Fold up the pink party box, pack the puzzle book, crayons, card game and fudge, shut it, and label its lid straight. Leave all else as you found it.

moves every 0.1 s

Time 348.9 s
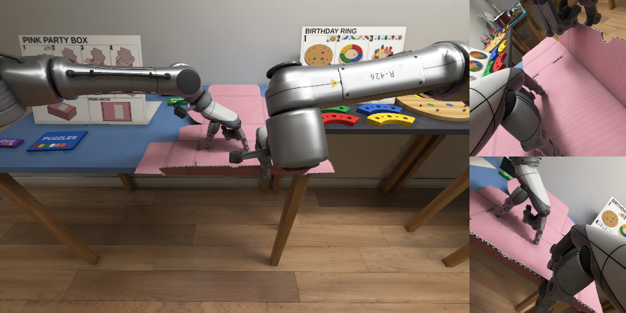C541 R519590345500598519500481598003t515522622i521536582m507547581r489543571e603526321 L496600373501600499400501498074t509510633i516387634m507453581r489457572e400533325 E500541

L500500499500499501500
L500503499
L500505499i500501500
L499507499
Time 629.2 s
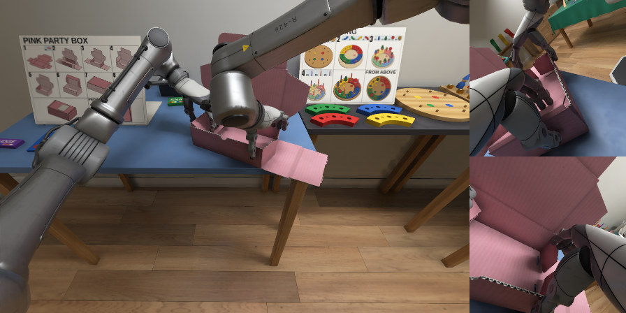C541 R521588364513598515563480575104t510496634i525624628m506624628r489625625e567495318 L478590389515599493411517542047t513482635i525419635m506418635r489417631e416572331 E500541

L501501499501500503500
hold
Li500500501
hold
Lt501495499r500502500
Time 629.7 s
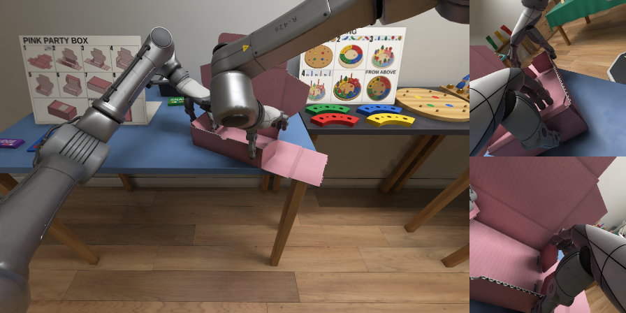C541 R521588364513598515563480575104t510496634i525624628m506624628r489625625e567495318 L478591389513599494410514542047t513481635i525419636m506418635r489417631e417571331 E500541

L500501500501500501500t501490499i500503500m500502500r500505500
L500502501502501502500t501491498r500506500
L500502500502501503500t500492499i499505499m500504500r500505500e501493502
L500502500501501504500t500492499i499506499m500504499r500504500e499491500
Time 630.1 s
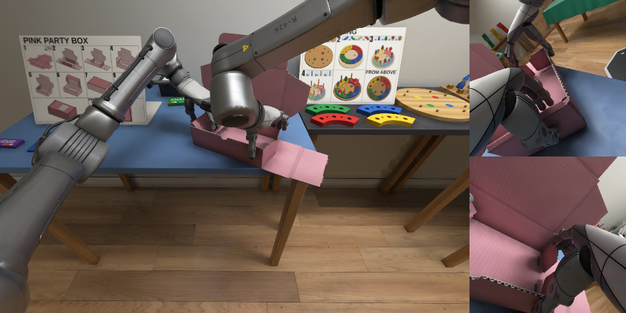C541 R521588364513598515563480575104t510496634i525624628m506624628r489625625e567495318 L477592389509599496410510543039t514476634i525422635m506420635r489423631e417570331 E500541

L499502500501501504500t500492499i499506499m500504499r500501500e499491500
L499502500502501503500t500490498i500506499m500504499r500502500e500493501
L499502500502501503500t500490498i500506499r500502500
L498502501502501504500t499490498i500507499m500503500
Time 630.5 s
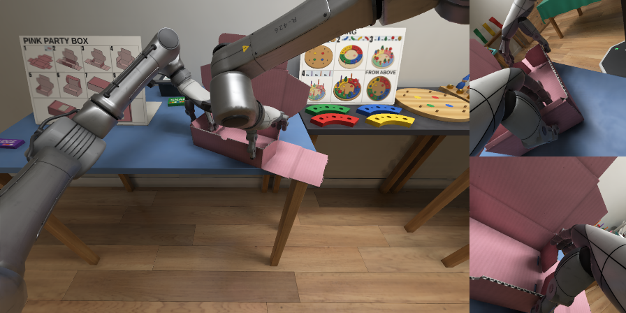C541 R521588365513598515563480575104t510496634i525624628m506624628r489625625e567495318 L476593390504600498411504545029t515470633i525426635m506424634r489425631e416567331 E500541

L498502501502501504500t499490498i500507499m500503500r500502500
L498501501502501503500t498491498i499507498r500502500
L498500501501501502500t498491498i499508498m500504499
L498499501501501502500t498491498i499509498r500502499
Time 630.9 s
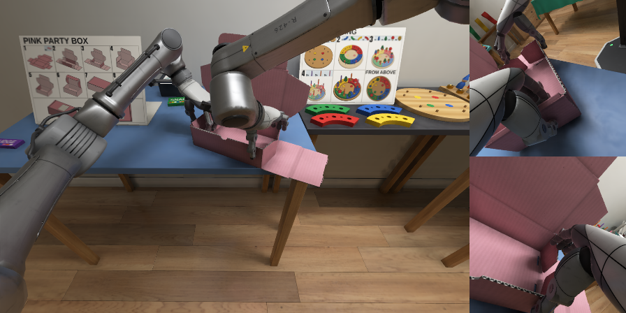C541 R521588364513598515563480575104t510496634i525624628m506624628r489625625e567495318 L475594391500600500411500546018t516463632i524430634m506428634r489427631e416566332 E500541

L498498501t497492498i499509498m500504499r500503499
L498498501t497492498i499509498m500503500
Lt497492498m500503500r500501500
L499499499t496491497i500510497m500504499
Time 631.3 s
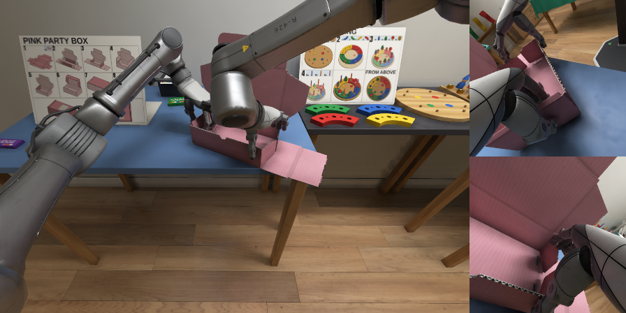C541 R521588364513598515563480575104t510496634i525624628m506624628r489625625e567495318 L474593392499600501411499546014t517462632i524432634m506431634r489430630e417566332 E500541

Lt496491497m500504499r500501500
Lt496491497i499510497
Lt495491497
Lt495491497m500503499
Lt495490497
Lt494490497m500504499
Lt494490497
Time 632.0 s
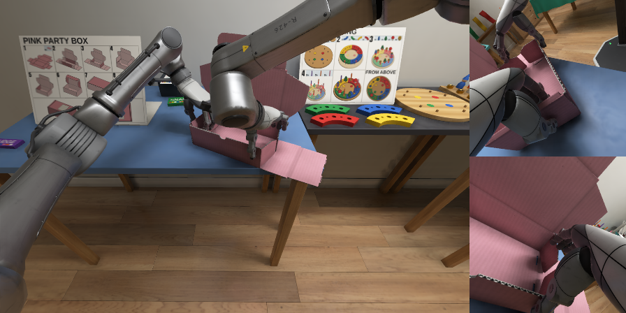C541 R521588364513598515563480575104t510496634i525624628m506624628r489625625e567495318 L474593392499600501411499546013t517461632i524433634m506432634r489431630e416566332 E500541

Lt494490497i499510497
Lt493490497
Lt493490497
Lt493489497m500504499
L500498498t493489496
Lt494489496i499510497m500505498
Lt494488496
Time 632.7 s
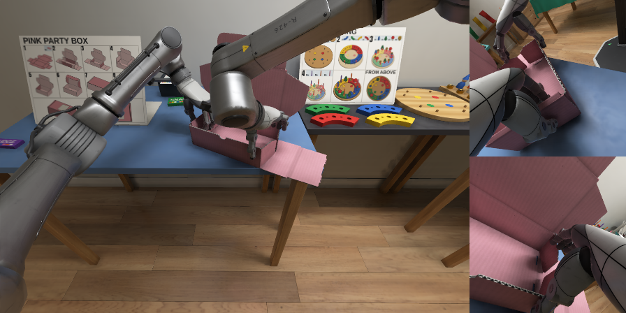C541 R521588364513598515563480575104t510496634i525624628m506624628r489625625e567495318 L474593391499600501411499546012t517462633i524434634m507433634r489431630e416566332 E500541

Lt494488496
Lt494488496
L500499498502500499500t494489497i499509497
L500499497505500498500t494490497i499508497
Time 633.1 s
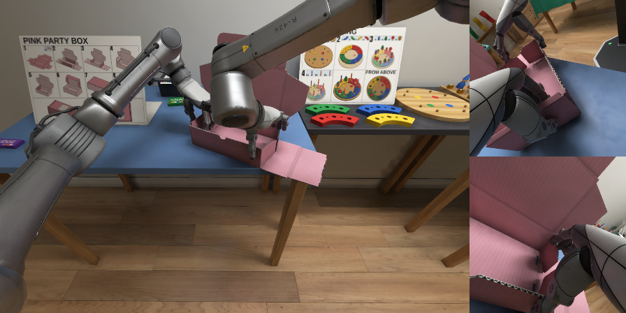C541 R521588364513598515563480575104t510496634i525624628m506624628r489625625e567495318 L474593391499600502411499546012t517462633i525434634m507434634r489431630e415566332 E500541

L500499497508501496500t494491497
L499498496510501495500t495490497
L499498496510500494500t495491497i500507498
L499499496510500494500t495490497m500503499
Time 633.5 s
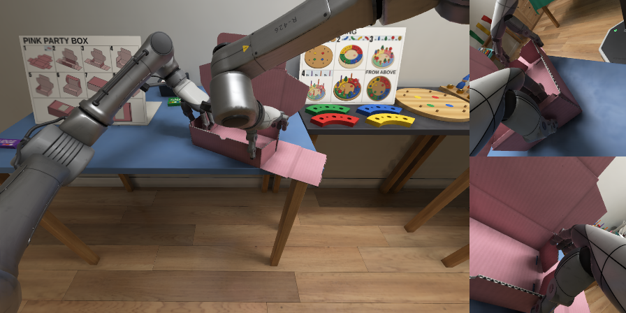C541 R521588364513598515563480575104t510496634i525624628m506625628r489625625e567495318 L474593391506599515411498546012t516462633i525435634m507434634r489431630e408571328 E500541

L499499497511500494500t495490497
L499499497511500494500t495490497
Rt500500499 L500500497510500494500t495490497
L500500497509500495500t495490497
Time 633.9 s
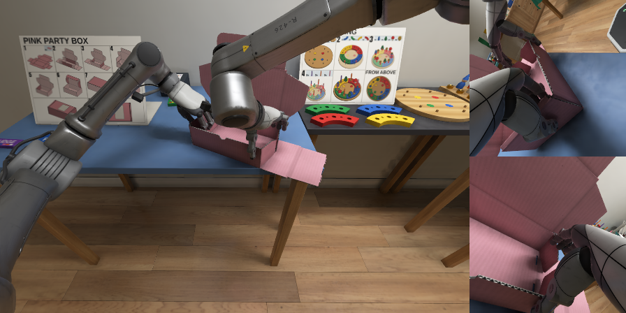C541 R521588365513598515563480575104t510496634i525624628m506625628r489625625e567495318 L474593391515594531411499546012t516463634i526435634m507435634r489431630e401577324 E500541

L500499498507500497500t495489496
L501499498505501498500t495490496
Lt495490496
L501499499501500499500t495489497
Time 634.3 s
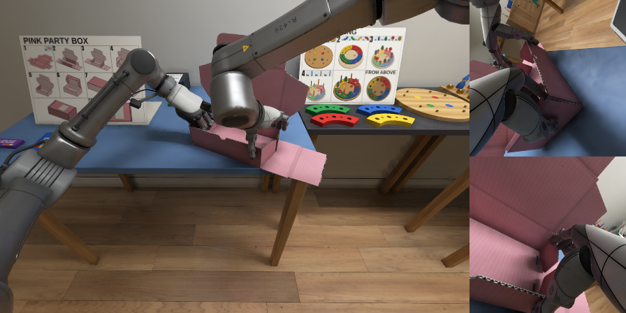C541 R521588365513598515563480575104t510496633i525624628m506625628r489625625e567495318 L474593390518591538411499546011t516463633i526435634m507436633r489431630e398580321 E500541

Lt495489497
Lt495489497
L501499499t495489496
Lt495489496
Lt495489496
L502499499t495489497
Lt495489497
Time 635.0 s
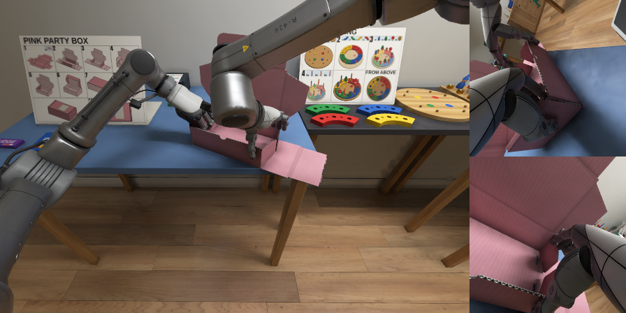C541 R521588365513598515563480575104t510496633i525624628m506625628r489625625e567495318 L474593390519591538411499546011t516463634i526436634m507436633r489431630e398581321 E500541

Lt495489497
Lt495489496
Lt495489496
R501499499 Lt494486495i499507498m500503499
R500493498 Lt494484494i498509497
R500486497 Lt494484494
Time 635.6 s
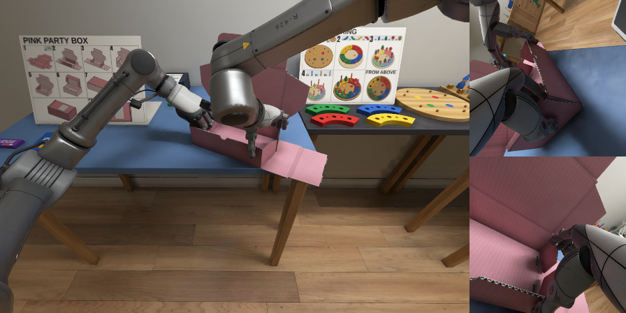C541 R521587364513598515563481575104t510496633i525624628m506624628r489625625e567495317 L474593390519591538411499546010t517462633i525436634m507436633r489431630e398581321 E500541

R499481495 Lt494484494m500503499
R498479495 Lt493485495m500504499
R497478495 Lt493485495
R496478495 Lt493485494
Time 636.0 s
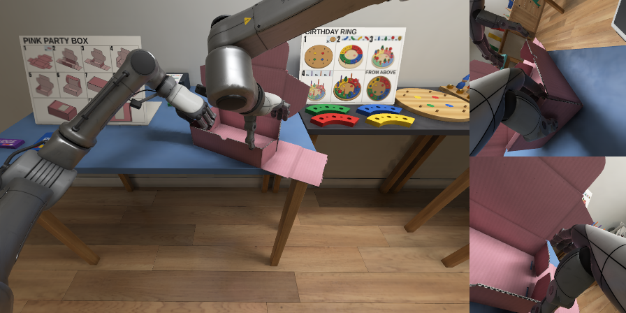C541 R519578362512598515563481575104t510496633i525624628m506623629r489625625e568490314 L474593390519591538411499546009t517461633i525436634m507436634r489431630e398581321 E500541

R492480499500496499500 Lt493485494i499509497
R488483502501493499500 Lt493485494
R485489505501491500500 Lt493485495
R485494507501490500500 Lt493485495
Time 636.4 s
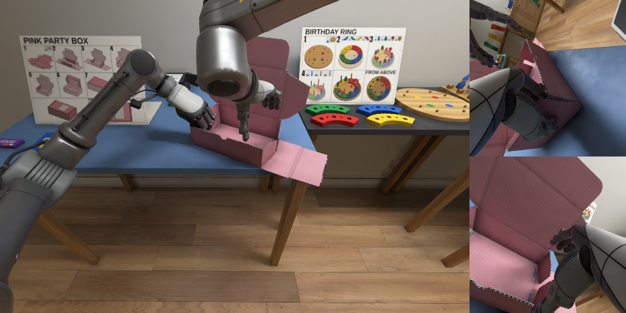C541 R514572364512598517554479582104t510496633i525624628m506623629r489625625e568488312 L474593390519591538411499546009t517461633i526436634m507436634r489431630e398581321 E500541

R486496508501490499500e494500500 Lt493485495
R487496506501492500500 Lt493485494
R492497502501495500500 Lt493485494
Lt493485494
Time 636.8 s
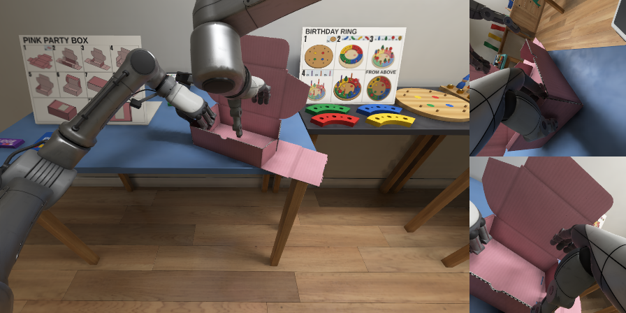C541 R509571367511598519545478586104t510496633i525624628m506623629r489625625e566487312 L474593390519591538411499546009t517461633i526436634m507436634r489431630e399580321 E500541

R501499499 Lt493485495m499504498
Lt493485495
Rt500499500 Lt493485495
Rt501510503i501506497m500503500r500501500 Lt493485494m500504498
Rt506541504i501512494m500512499r499506498 Lt493485494
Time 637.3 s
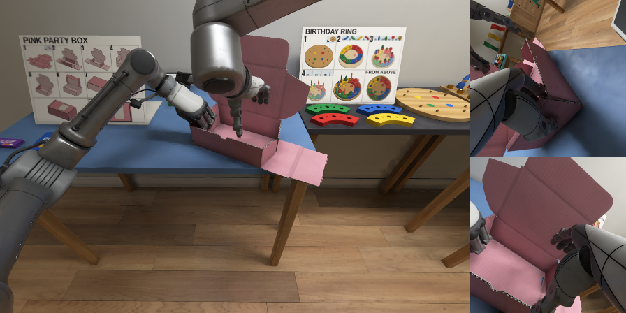C541 R509570367511598519545478586104t511502635i525627626m506626629r489625625e566487312 L474593390519591538411499546009t517461633i525436634m507436633r489431630e398580321 E500541

Rt512572494i503523485m499529492r497514494 Lt493485494
Rt517589471i503522482m499535484r494522488 Lt493485494
Rt514566468i503517484r494522486 Lt493485494
Rt509538472i501508492r496514489 Lt493485495
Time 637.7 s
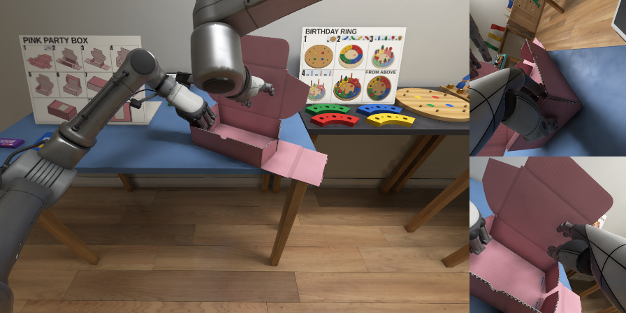C541 R509570367511598519545478586046t528595611i529653606m505662613r483651611e566487312 L474593390519591538411499546009t517461633i525436634m507436633r489431630e398580321 E500541

Rt502510491m499504495r498507494 Lt493485495
Rt500499499i497493508m499494505r499502498 Lt493485495
Rt498486501i490461528m499455523r500475517 Lt493485494
Rt496469493i489427532m500404510r504425520 Lt493485494
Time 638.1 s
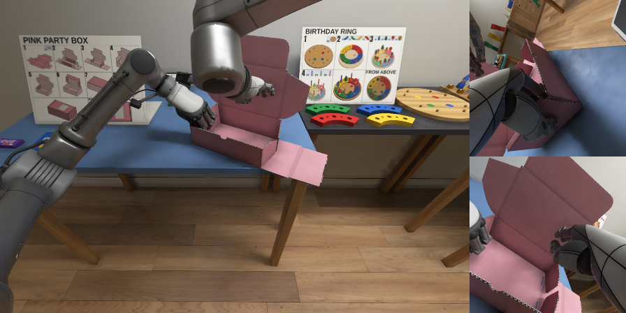C541 R509570367511598519545478586022t528594605i521631626m504633631r482638620e566487312 L474593390519591538411499546009t517461633i525436634m507436633r489431630e398580321 E500541

Rt494455484i493417519m502399468r507397483 Lt493485494
Rt495462484i500438502m503436449r507422445 Lt493485495
Rt498480488i502467496 Lt493485495
Rt499492494 Lt493485495
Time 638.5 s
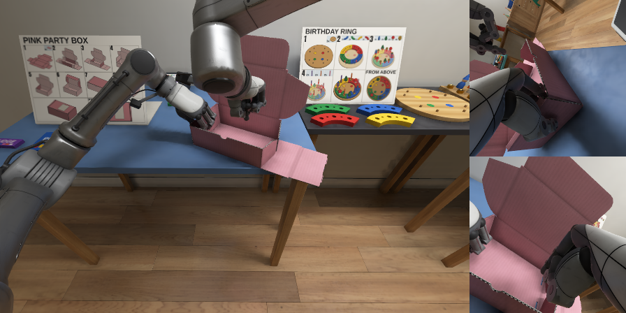C541 R509570367511598519545478586000t523551589i518555636m507547585r489543574e566487312 L474593390519591538411499546009t517461633i525436634m507436633r489431630e398580321 E500541

R501499499t500496497i500495499m500499494r500500494 Lt493485494
R500499500501499500500t500497498i500496499 Lt493485494
R497500504501495500500i500497499 Lt493485494
R493500509502491500500 Lt493485495
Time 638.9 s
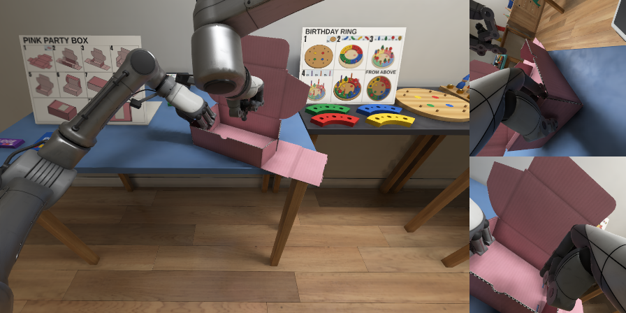C541 R508571368510597521541477588000t523548587i519551634m507547581r489543571e566487312 L474593390519591538411499546009t517461633i525436634m507436633r489431630e398580321 E500541

R490500513502489500500 Lt493485495
R489500515502488500500 Lt493485495
R489500515503487501500 Lt493485495
R490500515503486501500 Lt493485494
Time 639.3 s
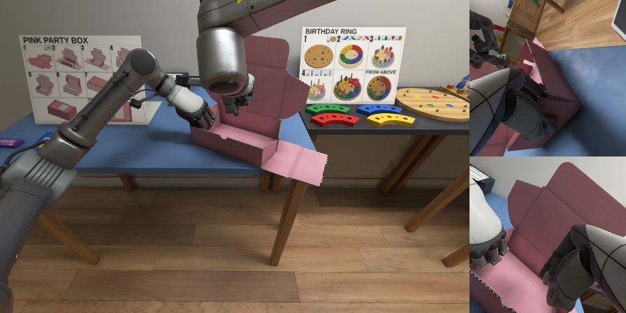C541 R502571375506597525524474594000t522547587i519550634m507547581r489543571e567489313 L474593390519591538411499546009t517461633i525436634m507436633r489431630e398580321 E500541

R490500515503485500500 Lt493485494
R489501516503485500500 Lt493485494
R488501517503484501500 Lt493485495
R487501518503484501500 Lt493485495
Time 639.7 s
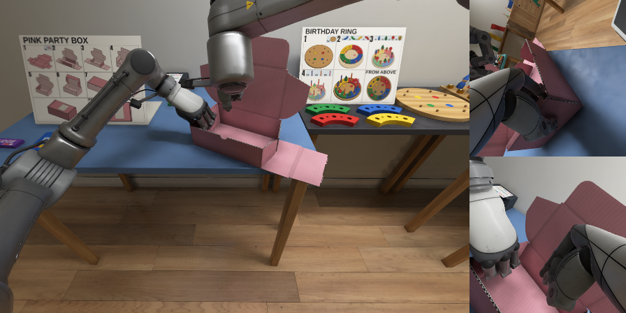C541 R497571383500596529502471596000t522547587i519550634m507547581r489543571e570493316 L474593390519591538411499546009t517461633i525436634m507436633r489431630e398580321 E500541

R487501519504484501500 Lt493485495
R487501520504483501500 Lt493485494
R488502519503483501500 Lt493485494
R489502517503484501500 Lt493485494
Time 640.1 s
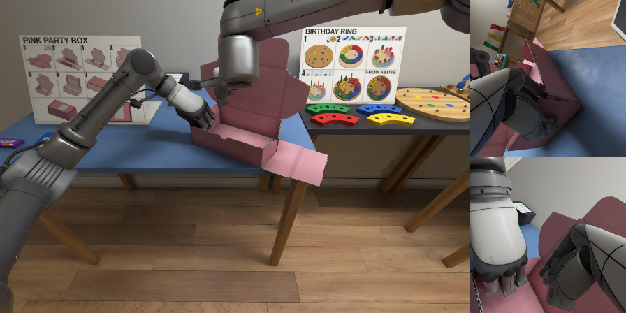C541 R491572392493594532479467592000t522547587i519550634m507547581r489543571e573498319 L474593390519591538411499546008t517461633i525436634m507436633r489431630e398580321 E500541

R489504515503485501500 Lt493485495
R488505513502486501500 Lt493485495
R488507512502486502500 Lt493485495
R488507512502487502500 Lt493485494
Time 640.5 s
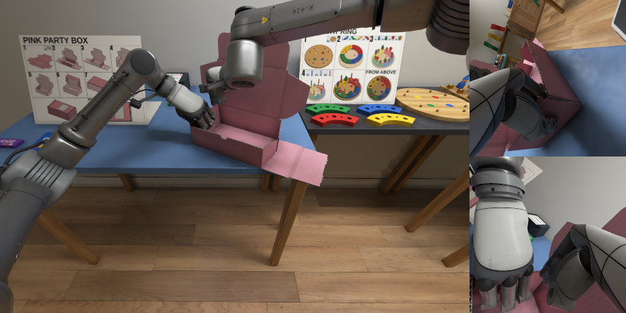C541 R485575399485593533460464584000t522547587i519550634m507547581r489543571e574504322 L474593390519591538411499546008t517461633i525436634m507436633r489431630e398580321 E500541

R490507511501488501500 Lt493485494
R492505509501489501500e498513507 Lt493485494
R496502505501493502500e499508504 Lt493486495
Lt493486495
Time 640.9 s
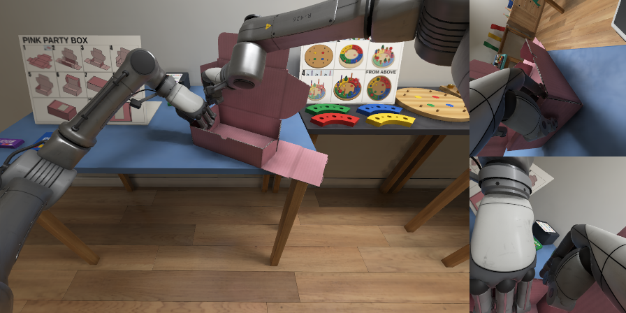C541 R482577402480593532451463578000t522547587i519550634m507547581r489543571e574508324 L474593390519591538411499546008t517461633i525436634m507436633r489431630e398580321 E500541

Lt493486495
Lt493485495
Lt493485495
R500502498 Lt493485495
R500504497 Lt493485494
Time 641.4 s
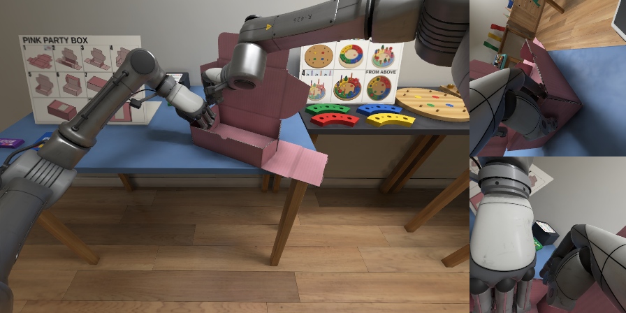C541 R482577402480593532451462578000t522547587i519550634m507547581r489543571e574508324 L474593390519591538411499546008t517461633i525436634m507436633r489431630e398580321 E500541

R500504497 Lt493485494
R501504498 Lt493485494
R501504498 Lt493486495
R501503498 Lt493486495
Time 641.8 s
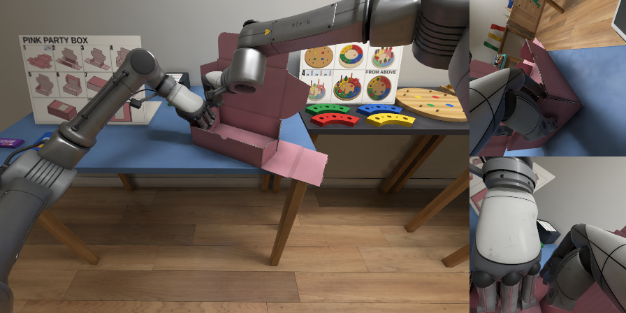C541 R482579402480593532451462578000t522547587i519550634m507547581r489543571e574509325 L474593390519591538411499546008t517460633i525436634m507436633r489431630e398580321 E500541

R501502498 Lt493486495m500504499
R501502498 Lt493486495
R500502499 Lt493485494
R500501499 Lt493485494
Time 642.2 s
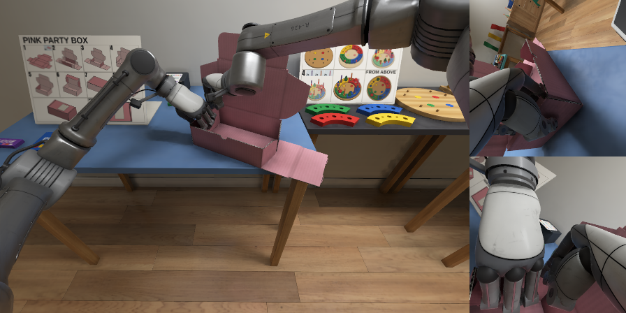C541 R482581402480593532451462578000t522547587i519550634m507547581r489543571e574510325 L474593390519591538411499546008t517461633i525436634m507436634r489431630e398580321 E500541

R501501499 Lt493485494
R501502499 Lt493486494
R501503499i500503501 Lt493486494
R502505498 Lt493486495
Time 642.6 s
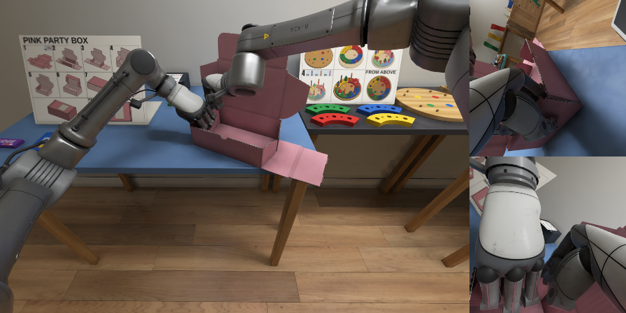C541 R481581402480593532451462578000t522547587i519550634m507547581r489543571e574510326 L474593390519591538411499546008t517461633i525436634m507436634r489431630e398581321 E500541

R502506498 Lt493485495
R501506499i499503501 Lt493485495
R500507500i499503501 Lt493485495
Lt493485494
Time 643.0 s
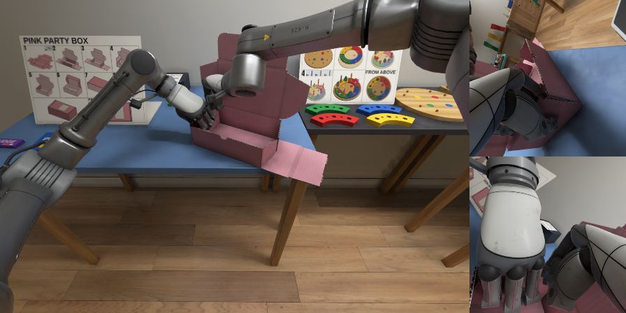C541 R482581402479592532451462578000t522547587i519551634m507547581r489543571e574511326 L474593391519591538411499546008t517461633i525437634m507437634r489431630e398581322 E500541

Lt493485494
Lt493485494
Lt493485494
Lt493485495
R501508500 Lt493485495
R501509500 Lt493485495
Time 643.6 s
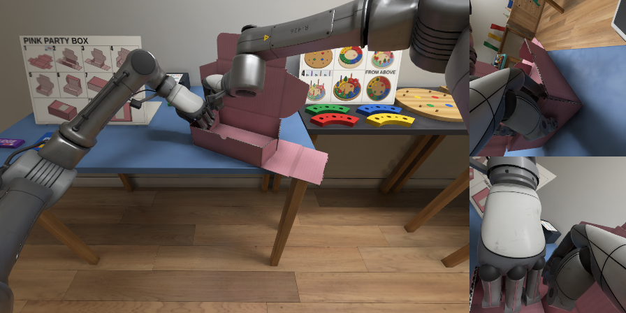C541 R481581402479592532451461578000t522547587i519552635m507547581r489543571e574511326 L474593391519591538411499546007t517461633i525437634m507437634r489431630e398581322 E500541

R501510501 Lt493485494
R500511502 Lt493485494i499507498
R500512502 Lt493484494
R501513501 Lt493484494
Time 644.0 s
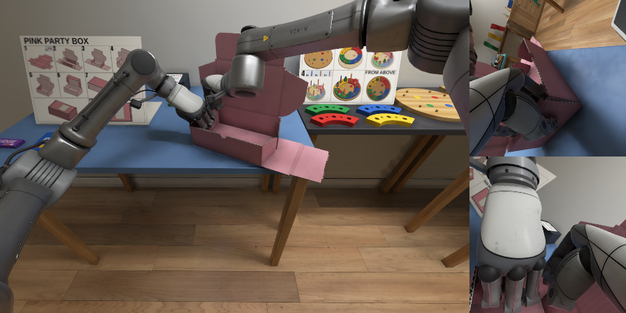C541 R481581402479592533451461578000t522547587i519551634m507547581r489543571e574511326 L474593391519590538411499546006t517461633i525439634m507438633r489431630e398581322 E500541

R501514501 Lt493484494
R501514501 Lt493484494
R501515501 Lt493483494m500502499
R501515501 Lt493483494
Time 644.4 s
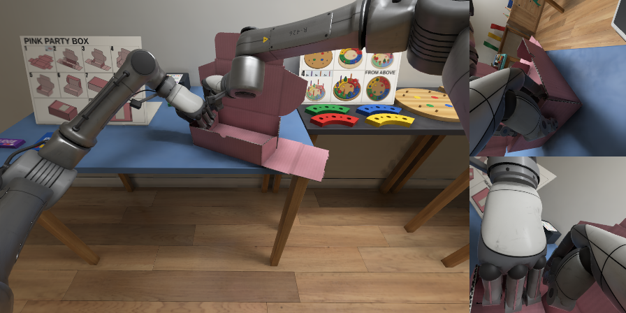C541 R481582403479592533451461578000t522547587i519551634m507547581r489543571e574511327 L474593391519590538411499546006t517461634i525440634m507439633r489431630e398581322 E500541

R501516501 Lt493483494
R500516501 Lt493483493
R501517501i499503501 Lt493483493
R501500500500500500500 L500500500t493482494
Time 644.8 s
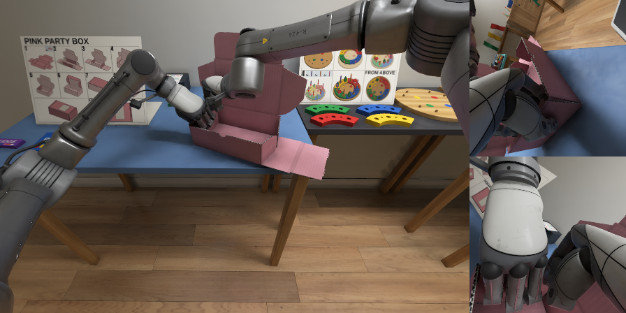C541 R481582402479592533451461578000t522547587i518552635m507547581r489543571e574512327 L473593391519590538411499546006t517461633i525440634m507439633r489431630e398581322 E500541

R500500500499500499500 Lt493482494
Lt493484494
Ri500499500 Lt493485494i499507498
L501500499t493486495
Lt493486495
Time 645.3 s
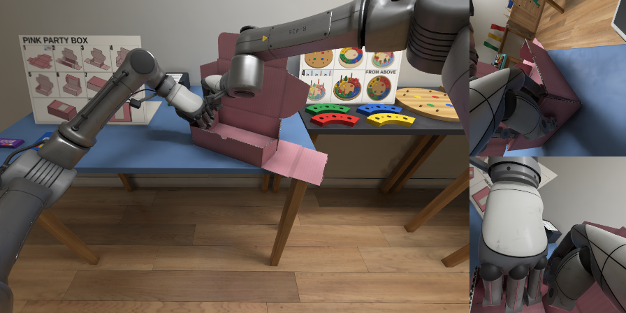C541 R481582402480592532451462578000t522547587i518554635m507547581r489543571e573511326 L473593391519591538411499546005t517459633i526438634m507438633r489431630e398580321 E500541

R501499498i500499500 Lt495488496i499506498
R504493497i500498499 Lt498495498i499502499m500501499
R508485495 Lt500500499i500499500m500499500
R513482491500502500500 Lt500501500r500499500
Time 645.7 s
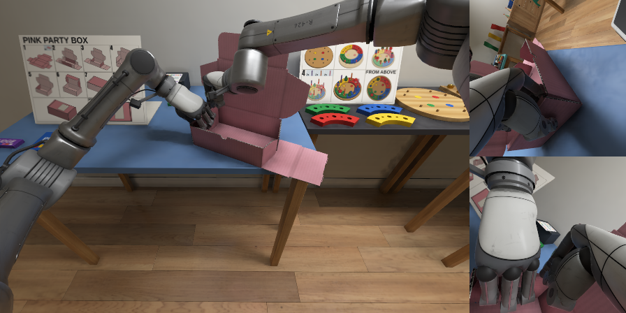C541 R483578401480592532451462578000t522547587i519549634m507547581r489543571e575509325 L474593391519591538411499546008t517461633i526437634m507437633r489431630e398580321 E500541

R516484488500503500500i500502501 Li500499500m500499500r500498500
R518487485500503500500i500502501 Lt500501500i500499500m500499500r500498500
R520490484500504500500 L500498499t500502500i500497500m500497500r500497500
R519491483500505500500 L500491498499499501500t499508500i500493500m500493501r500493500
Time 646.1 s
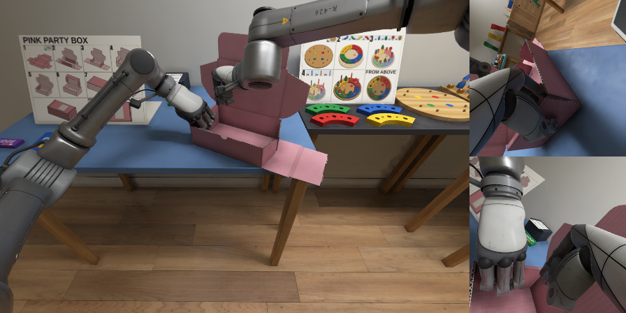C541 R491573395481592534456461581000t522547587i519551634m507547581r489543571e583504320 L473593391519591538411499546012t516463633i526435635m507434633r489428630e398580321 E500541

R518491482500505500500 L501483497498499501500t498511500i500489500m500489501r500490501
R519489481501505500500 L500478496497499501500t498513501i499488501m500487502r500488501
R520488481501505499500 L499478495496499501500t498512501i499488501m499487501r500488501
R522488480500505499500 L501477495496499502500t498512501i499489501m499488501r500489500
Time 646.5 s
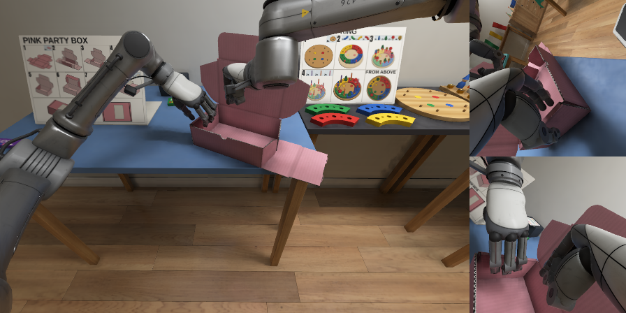C541 R499568387484592537462460583000t522547587i519551634m507547581r489543571e590500315 L473584389517593534410500545043t514478634i525420636m507418635r489413632e399575323 E500541

R525488479500506500500e517488484 L505478495496499502500t498512500i500489500m500489500r500489500
R525488479500506500500 L513482497495498501500t498510499i500490500m500490500r500490500
R524488479500505499500 L520489498493498501500m500495500r500494500
R523489480500505500500 L526495498493497501500r500499500
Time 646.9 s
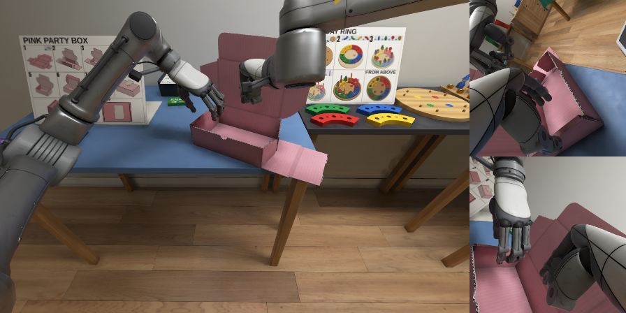C541 R510563378487591539469459586000t522547587i519551634m507547581r489543571e599495307 L479578388514596525409502542065t512489634i525408636m506408635r489402631e404569327 E500541

R523490480500506500500 L528498497494497501500r500502500
R522490480500506499500 L528501496494497501500t500501500r500503500
R522490481500505499500 L526504496493497500500r500503500
R521490483500505500500 L521512496495498500500r500503500
